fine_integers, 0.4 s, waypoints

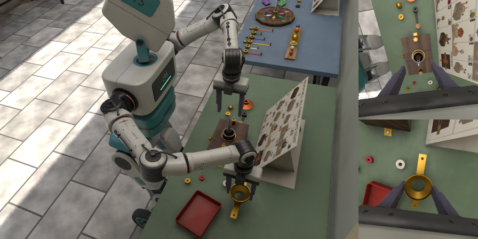R 551 -246 69, 0 0 -100, 100 1 0, 77. L 428 10 243, 0 0 -100, 100 1 0, 76. Base. Camera 650 -856 1093, -33 62 -71, 92 39 -8
55125,-24567,6888,-22080,-22304,40,7702,42843,977,24330,22101,22287,22,7603,0,0,0

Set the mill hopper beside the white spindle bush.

55125,-24567,6288,-22007,-22373,84,6628,42872,1115,24311,21992,22397,-51,7603,-2,2,2
